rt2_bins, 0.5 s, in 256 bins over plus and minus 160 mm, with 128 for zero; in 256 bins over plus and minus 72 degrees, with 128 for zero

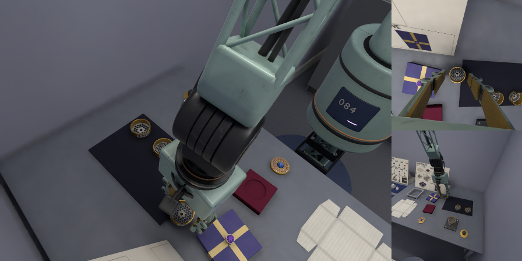R 752 -111 839, 1 -12 -99, 0 -99 12, 76. Camera 920 43 1422, -46 -41 -79, -73 68 7

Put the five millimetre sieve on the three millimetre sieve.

0 129 125 116 128 128 128 154
